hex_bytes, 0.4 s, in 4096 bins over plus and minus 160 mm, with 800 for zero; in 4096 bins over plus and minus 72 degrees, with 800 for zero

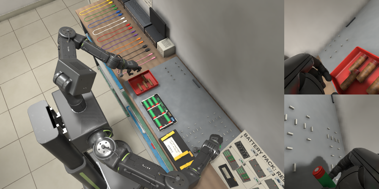R 295 1310 468, 28 96 -9, 29 0 96, 7, tips 12 26 105, 13 52 105, 6 37 56, -8 35 49, -18 34 45. L -134 1269 936, 10 99 4, -92 10 -39, 13, tips 14 -21 90, 14 -57 92, 5 -36 62, -9 -34 55, -18 -32 50. Base. Camera 1370, -6 85 52, 100 7 0

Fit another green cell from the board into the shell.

A3C8BE69573F83957DFFF800800800800800800800800800800800800800800800800800800800800800D8A800800800800800800800800800800800800800800800800800800
